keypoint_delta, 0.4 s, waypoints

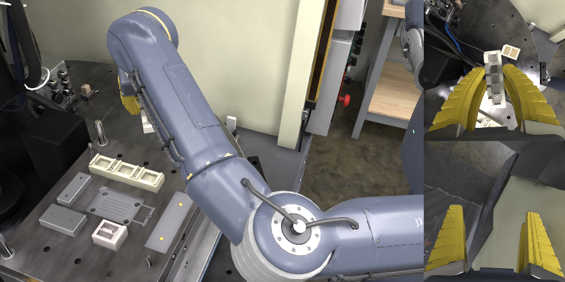R 158 407 1265, 0 100 0, -4 0 -100, 110. L -129 508 654, -12 86 49, 98 1 22, 33. Camera 750, 0 69 73, 100 0 0

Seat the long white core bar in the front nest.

R500500500500500500500500500 L517498341552500474567501522
